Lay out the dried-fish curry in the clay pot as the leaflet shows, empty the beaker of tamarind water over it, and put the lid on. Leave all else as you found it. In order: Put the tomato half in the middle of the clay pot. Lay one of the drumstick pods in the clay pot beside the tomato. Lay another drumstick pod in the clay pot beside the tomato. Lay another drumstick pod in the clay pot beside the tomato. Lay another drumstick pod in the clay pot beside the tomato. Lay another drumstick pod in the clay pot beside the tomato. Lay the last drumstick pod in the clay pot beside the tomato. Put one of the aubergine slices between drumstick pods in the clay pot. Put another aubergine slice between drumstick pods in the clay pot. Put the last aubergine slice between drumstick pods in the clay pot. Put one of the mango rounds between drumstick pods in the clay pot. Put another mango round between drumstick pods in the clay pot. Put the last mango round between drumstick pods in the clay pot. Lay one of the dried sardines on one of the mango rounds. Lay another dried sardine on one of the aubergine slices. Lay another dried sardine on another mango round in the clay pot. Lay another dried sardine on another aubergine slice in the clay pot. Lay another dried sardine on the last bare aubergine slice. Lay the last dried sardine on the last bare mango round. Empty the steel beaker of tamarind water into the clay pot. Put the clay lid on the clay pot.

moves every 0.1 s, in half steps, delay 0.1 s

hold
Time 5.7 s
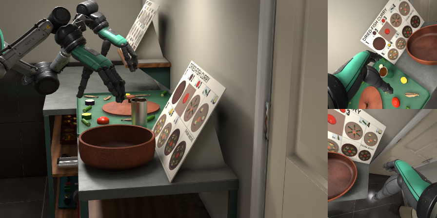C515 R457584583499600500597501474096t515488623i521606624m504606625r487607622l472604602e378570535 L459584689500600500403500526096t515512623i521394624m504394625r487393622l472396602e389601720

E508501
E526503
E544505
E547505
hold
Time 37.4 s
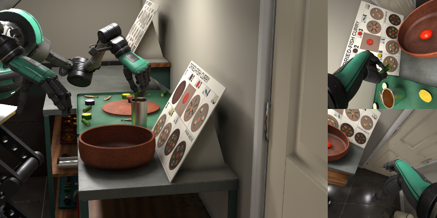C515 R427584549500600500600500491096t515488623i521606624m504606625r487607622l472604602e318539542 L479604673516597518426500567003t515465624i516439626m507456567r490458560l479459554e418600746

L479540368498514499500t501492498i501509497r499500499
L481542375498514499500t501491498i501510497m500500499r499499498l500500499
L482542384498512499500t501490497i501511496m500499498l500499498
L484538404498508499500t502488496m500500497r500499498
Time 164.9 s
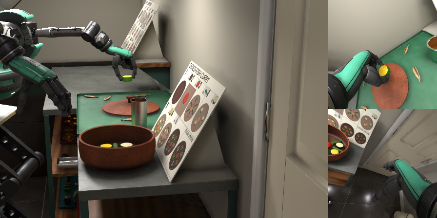C515 R427584549500600500600500491096t515488623i521606624m504606625r487607622l472604602e318540542 L464604745516599504404516477020t515477624i515429625m507455563r490457556l478459551e360566783

L514494361
L514498361501502498500
L514502361499502497500e655456449
L515506362499502496500
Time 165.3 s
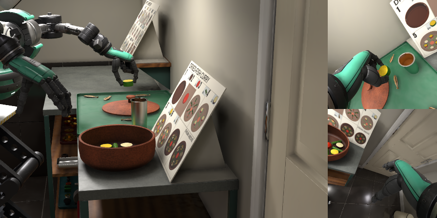C515 R427584550500600500600500491096t515488623i521606624m504606625r487607622l472604602e318540542 L467602716517598504404518479020t515477624i515429625m507455563r490457556l478459551e387559781

L515510362501502496500
L514516361501504498500
L514518361501504498500e620484383
L514522361e604490369
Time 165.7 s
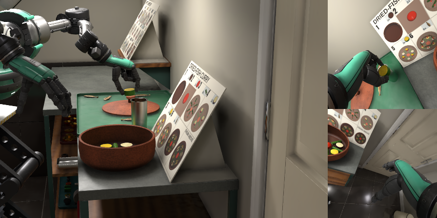C515 R427584549500600500600500491096t515488623i521606624m504606625r487607622l472604602e318540542 L470604688519598504404519481020t515477624i515429625m507455563r490457556l478459551e417553764

L514526361499502496500e588504367
L514528361e569514365
L510536364499502497500e553520362
L513532369499502497500e536520369
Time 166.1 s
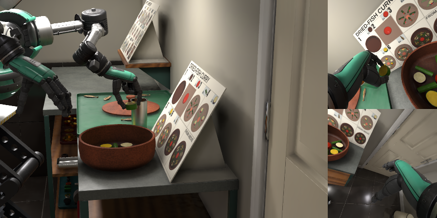C515 R427584549500600500600500491096t515488623i521606624m504606625r487607622l472604602e318540542 L473610660520598504404521482020t515477624i515429625m507455563r490457556l478459551e436553737

L512534377499504497500e522524379
L510528398e511524400
L507522422e504520421
L506512451
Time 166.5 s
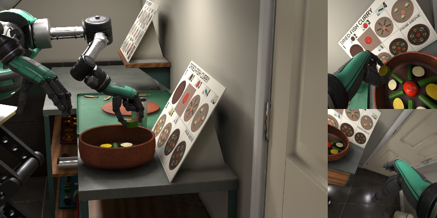C515 R427584549500600500600500491096t515488623i521606624m504606625r487607622l472604602e318540542 L475616635521598504404521483020t515477624i515429625m507455563r490457556l478459551e441557712

L503506478
hold
L499500502501500498500
L499500502
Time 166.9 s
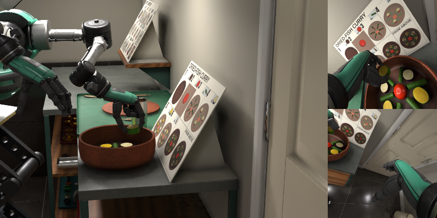C515 R427584549500600500600500491096t515488623i521606624m504606625r487607622l472604602e318540542 L476618628522598503404522483020t515477624i515429625m507455563r490457556l478459551e441559706

hold
hold
L508516503
L515536505
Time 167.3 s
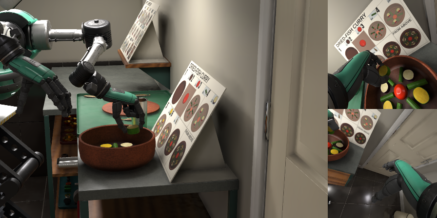C515 R427584549500600500600500491096t515488623i521606624m504606625r487607622l472604602e318540542 L476618628522597504404523483020t515477624i515429625m507455563r490457556l478459551e441559706

L517554506
L518558504
L510556501e498522493
L506546502
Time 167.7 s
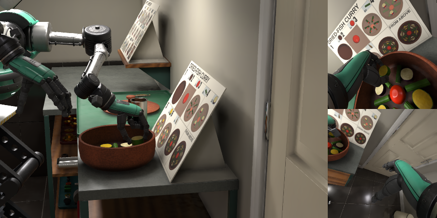C515 R427584549500600500600500491096t515488623i521606624m504606625r487607622l472604602e318540542 L480629629522597504404522483020t515477624i515429625m507455563r490457556l478459551e441564705

L500534500
L499526502t500492498i501509498
L500516500t500497500i500503500
L500508500t500501500i500499500
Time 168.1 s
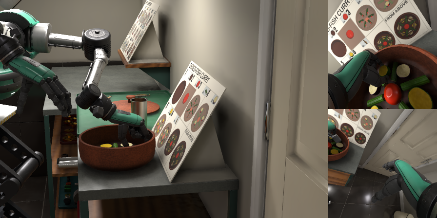C515 R427584549500600500600500491096t515488623i521606624m504606625r487607622l472604602e318540542 L480636630522597504404523483020t515477624i515429625m507455563r490457556l478459551e441567704

Lt500501500i500499500
Lt500502500i500498500
L500500500t500502500i500498500
Lt500503500i500496500
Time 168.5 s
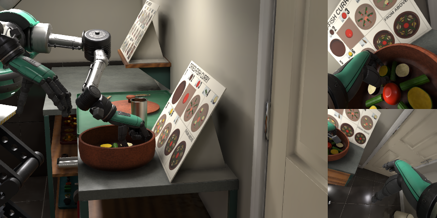C515 R427584549500600500600500491096t515488623i521606624m504606625r487607622l472604602e318540542 L480637629522597504404523483024t515480624i515427626m507455563r490457556l478459551e441568704

Lt500503500m500501503r500501502l500501502
Lt500503500m500501504
L500494500t500503500
L500484500r500500502l500500502
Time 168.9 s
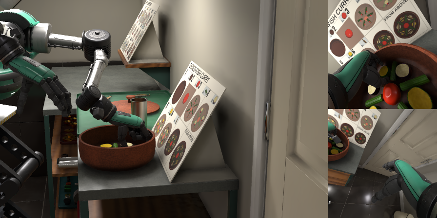C515 R427584549500600500600500491096t515488623i521606624m504606625r487607622l472604602e318540542 L480637629522597504404522483028t515482624i515424626m507456566r490458558l478460553e441568704

L499468502m500500502
L499456504m500500504r500500502l501502503
L500444513t500495500i500505500m500500507r500502507l501502505e503466522
L503436528500502500500l501501505e502458537
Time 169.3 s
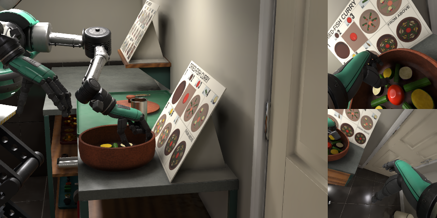C515 R427584549500600500600500491096t515488623i521606624m504606625r487607622l472604602e318540542 L480630630522597504404523483029t515484624i515424626m507456570r490458560l478461556e441566705

L505432553499504502500t500495500e500456561
L506434574501504504500i500503500e495458583
L508438596501504504500t501493499i501508499m500500498r500499498l500499498e486462603
L510440613501506504500t500499500i500502500m499500500r500499500l500499500e473466622
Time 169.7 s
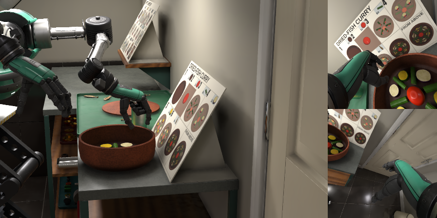C515 R427584549500600501600500491096t515488623i521606624m504606625r487607622l472604602e318540542 L481616641521598503403521485020t515478624i515429626m507456574r490460566l479461560e441557717

L511444624502506505500i500498500m500500501r500500501l500500501e460470630
L509448630502506505500l500501501e445474629
L505452633502508505500e430484630
L503460634502508507500e417492626
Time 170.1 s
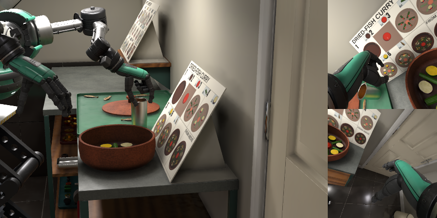C515 R427584549500600500600500491096t515488623i521606624m504606625r487607622l472604602e318540542 L483605666519598503402519490019t515477624i516429625m507456574r490460566l478461560e433551742

L498466635502508507500e406502616
L498466637501508504500e395508604
L492476637502508507500e387522595
L487480637502510507500e381526582
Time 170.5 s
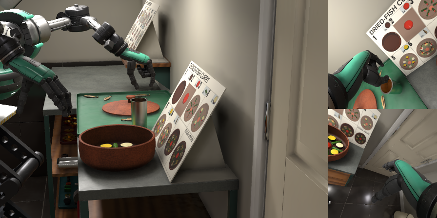C515 R427584549500600501600500491096t515488623i521606624m504606625r487607622l472604602e318540542 L482599694516599503401516496020t515477624i515429625m507456574r490460566l478461560e414551766

L483484638502510507500
L478492638502510505500
L473498636502510505500
L469504635502510505500
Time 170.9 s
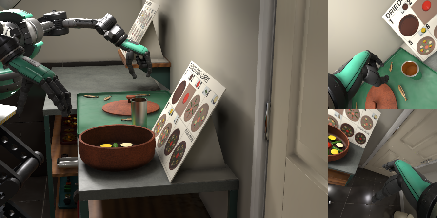C515 R427584549500600501600500491096t515488623i521606624m504606625r487607622l472604602e318540542 L478596722512599503401512503020t515477624i515429625m507456574r490460566l478461560e390557780

L465510634502508507500
L462516631502508507500e402536503
L458522629502510505500e410536497
L453528626502510505500e418532491
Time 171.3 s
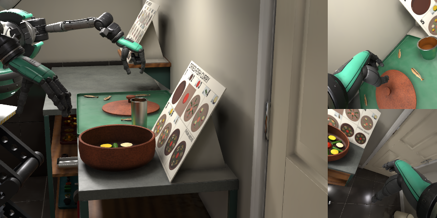C515 R427584549500600500600500491096t515488623i521606624m504606625r487607622l472604602e318540542 L470598749509600503401508510020t515477624i515429625m507456574r490460566l478461560e367564784

L449534624502510505500e426526487
L446538621502510505500e437524485
L442542620502510505500e442518484
L439546617502508505500e453520484
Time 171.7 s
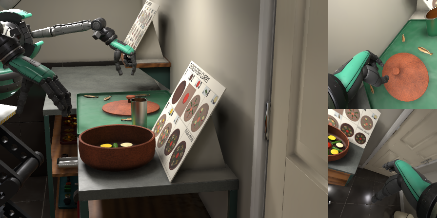C515 R427584549500600500600500491096t515488623i521606624m504606625r487607622l472604602e318540542 L459606775506600504401505516020t515477624i515429625m507456574r490460566l478461560e352570781

L438550614502508505500
L439552612502508505500
L440550608503508503500
L442548601501506503500e488518492
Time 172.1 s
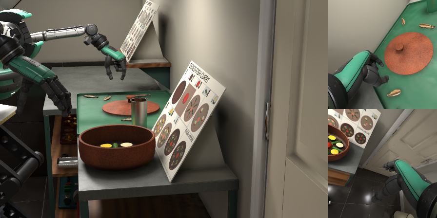C515 R427584549500600500600500491096t515488623i521606624m504606625r487607622l472604602e318540542 L446616798503600506402502522020t515477624i515429625m507456574r490460566l478461560e343574778

L452540585501504503500
L463530566
L478520541504502501500
L489508520502502501500
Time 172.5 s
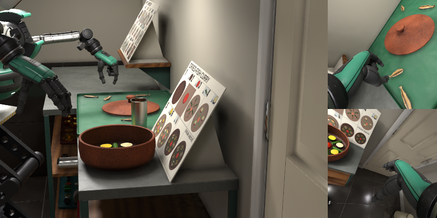C515 R427584550500600500600500491096t515488623i521606624m504606625r487607622l472604602e318540542 L437624814502600506403501524020t515477624i515429625m507456574r490460566l478461560e342576777

hold
hold
hold
hold
L499514489
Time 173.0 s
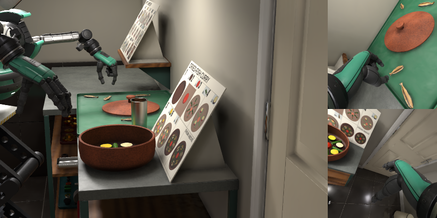C515 R427584549500600500600500491096t515488623i521606624m504606625r487607622l472604602e318540542 L436624815502600506403500525020t515477624i515429625m507456574r490460566l478461560e342576777

L498532480500498500500
L496546475
L496550480
L496548486
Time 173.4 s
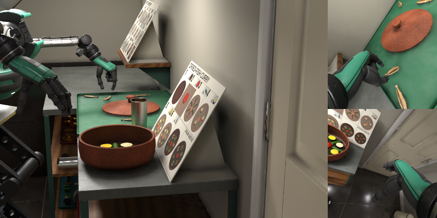C515 R427584549500600500600500491096t515488623i521606624m504606625r487607622l472604602e318540542 L436631812502600507403500524020t515477624i515429625m507456574r490460566l478461560e341577776

L498542493t500497500i500503500
L499532496t500494500i500505500e499514496
L501524498
L500512500t500495500i500505500
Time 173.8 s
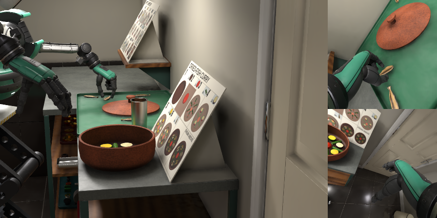C515 R427584549500600500600500491096t515488623i521606624m504606625r487607622l472604602e318540542 L435639810502600506403500524014t515473624i516432625m507456574r490460566l478461560e340579776

Lt500496500i500505500
Lt500496500i500505500
Lt499496500i500506500
Lt500496500i501506500
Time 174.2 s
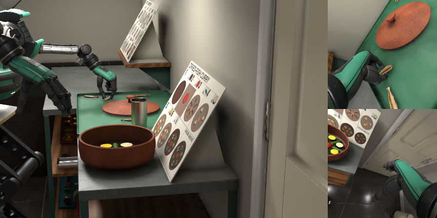C515 R427584549500600500600500491096t515488623i521606624m504606625r487607622l472604602e318540542 L436640810502600507403500524008t515469625i515436626m507456574r490460566l478461560e340580776

Lt500497499i500505499r500500499
Lt501493498i501508497m500500497r500500497l501499498
L499498502t501492497i501509496
L499486502t501490497i502510497m500500497r500500497l501499497
L504472495m500500497r500500497
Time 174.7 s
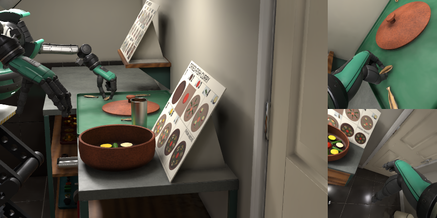C515 R427584549500600500600500491096t515488623i521606624m504606625r487607622l472604602e318540542 L435640810502600506403500524006t515468624i515438625m507456572r490460564l479461558e340580776

L508462482500498500500m500500497r500500497l500500498
L518458466m500500497r500500497l500500498
L528458450500498500500
L537458434501496498500m500500497r500500497l500499498
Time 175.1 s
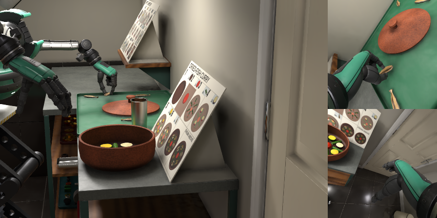C515 R427584549500600500600500491096t515488623i521606624m504606625r487607622l472604602e318540542 L437633807502600507403500523006t515468624i516438626m507456569r490460561l479460555e339578776

L547456419e506486506
L554456404499494497500m500500497r500499498l500499498e512488508
L560456394499494497500e525488513
L561454388499492496500m500500497r499499499l500499498e533484515
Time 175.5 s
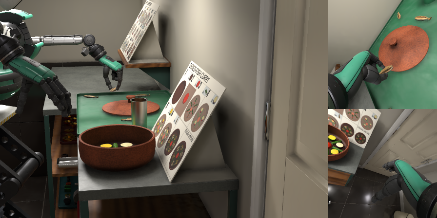C515 R427584550500600500600500491096t515488623i521606624m504606625r487607622l472604602e318540542 L446624792503600507402501520006t515468624i516438626m507456566r490460558l479459553e341575777

L560458381498492495500e545484517
L558460378498490495500t502490497m500499498r499499499e555484519
L555464377499490496500
L551466374499490496500
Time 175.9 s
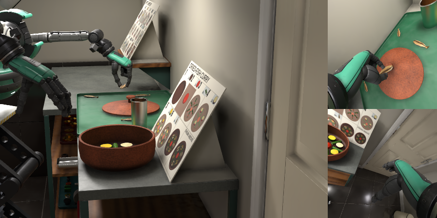C515 R427584549500600500600500491096t515488623i521606624m504606625r487607622l472604602e318540542 L459616768506600506401505515006t515468624i516438626m507456563r490459557l478458551e350571781

L548468371499490496500t501490498r500498499
L545472369498490493500
L541474368500490494500
L534478368500490494500
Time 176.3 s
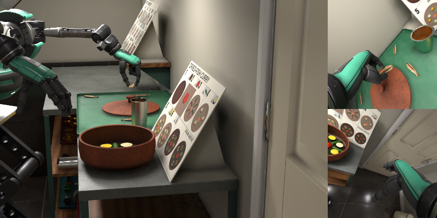C515 R427584549500600500600500491096t515488623i521606624m504606625r487607622l472604602e318540542 L470609742508599506401508508006t516468625i516438626m507455562r490457556l478458551e368565784

L531480365500490494500
L526486363498488493500e637450458
L522488362500488494500
L519490363500490494500
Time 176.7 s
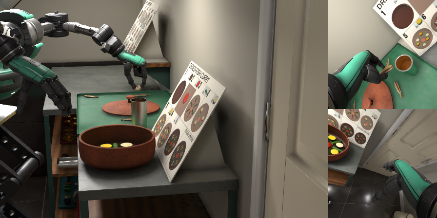C515 R427584550500600500600500491096t515488623i521606624m504606625r487607622l472604602e318540542 L476605714512599507401512501006t516468625i516438626m507455562r490457556l478458551e394557779

L512496358499492496500
L508500359499490496500e617466392
L503504360500490494500e606470375
L500506358500492494500e592484367
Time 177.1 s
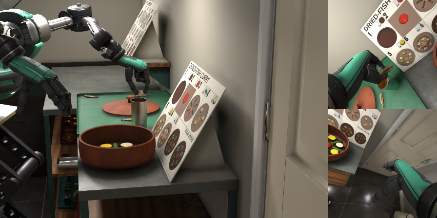C515 R427584549500600500600500491096t515488623i521606624m504606625r487607622l472604602e318539542 L480604685514599508401515494006t516468625i516438626m507455562r490457556l478458551e420548760

L494510356500492494500e578496358
L490514357499492496500e562504354
L487516358499494496500e545508355
L486526368499494496500e530520362
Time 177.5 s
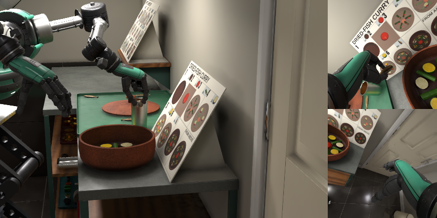C515 R427584549500600500600500491096t515488623i521606624m504606625r487607622l472604602e318540542 L479607653517598509403518487006t516468625i516438626m507455562r490457556l478458551e438547725

L486534379501496496500e517528370
L490542406501496496500e506530396
L493548439
L497538472499498497500
